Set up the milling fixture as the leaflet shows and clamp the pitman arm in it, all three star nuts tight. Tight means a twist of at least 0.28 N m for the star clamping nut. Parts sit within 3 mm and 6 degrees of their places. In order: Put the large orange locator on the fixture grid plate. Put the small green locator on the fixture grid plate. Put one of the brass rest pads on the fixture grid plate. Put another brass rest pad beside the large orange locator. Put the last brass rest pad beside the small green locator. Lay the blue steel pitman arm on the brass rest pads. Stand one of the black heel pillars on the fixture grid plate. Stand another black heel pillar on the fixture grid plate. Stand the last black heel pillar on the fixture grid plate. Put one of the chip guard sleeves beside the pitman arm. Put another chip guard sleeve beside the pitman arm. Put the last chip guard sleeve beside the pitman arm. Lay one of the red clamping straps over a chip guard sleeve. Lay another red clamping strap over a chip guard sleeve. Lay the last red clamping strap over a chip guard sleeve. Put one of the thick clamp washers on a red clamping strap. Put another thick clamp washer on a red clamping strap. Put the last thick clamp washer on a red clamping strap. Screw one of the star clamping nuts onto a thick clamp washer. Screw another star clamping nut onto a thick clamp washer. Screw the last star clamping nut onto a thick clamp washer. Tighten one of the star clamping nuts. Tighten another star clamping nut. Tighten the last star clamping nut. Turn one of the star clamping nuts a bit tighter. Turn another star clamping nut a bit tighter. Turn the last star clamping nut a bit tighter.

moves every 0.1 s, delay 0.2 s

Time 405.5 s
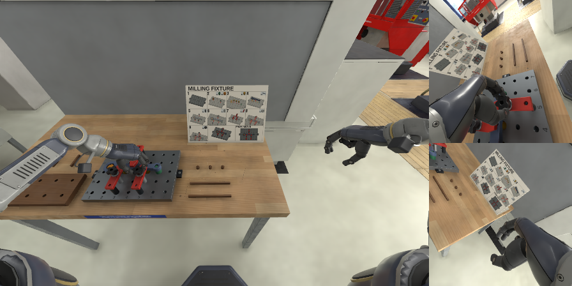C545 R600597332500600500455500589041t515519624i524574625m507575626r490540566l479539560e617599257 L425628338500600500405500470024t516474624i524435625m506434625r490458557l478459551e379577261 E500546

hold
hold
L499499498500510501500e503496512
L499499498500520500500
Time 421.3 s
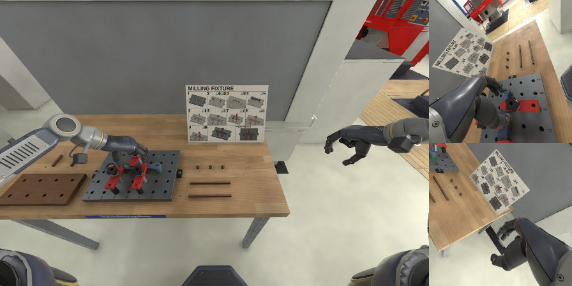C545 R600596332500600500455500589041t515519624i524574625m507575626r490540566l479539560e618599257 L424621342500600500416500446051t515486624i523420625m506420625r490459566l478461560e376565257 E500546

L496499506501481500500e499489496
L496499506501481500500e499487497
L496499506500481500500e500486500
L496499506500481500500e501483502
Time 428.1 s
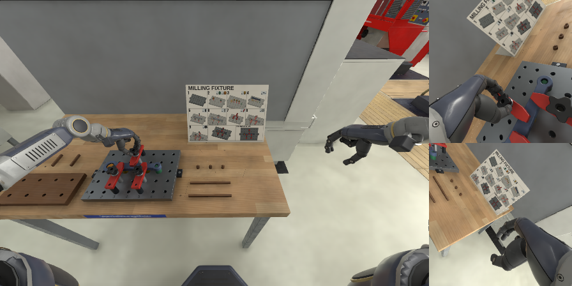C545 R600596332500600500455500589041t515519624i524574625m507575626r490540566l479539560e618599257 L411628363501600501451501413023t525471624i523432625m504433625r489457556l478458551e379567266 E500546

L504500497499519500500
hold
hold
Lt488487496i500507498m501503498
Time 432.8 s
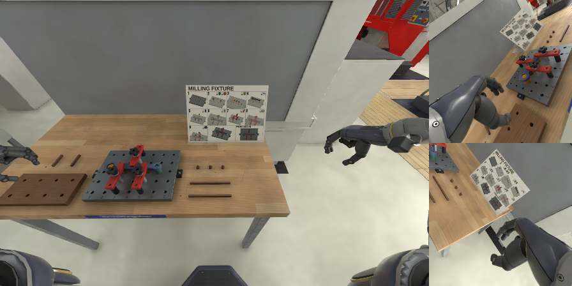C545 R600596333500600500455500589041t515519624i524574625m507575626r490540566l479539560e618599257 L346606322513597521450525417051t515486624i524420625m506420625r490460566l479461560e376571237 E500546

done
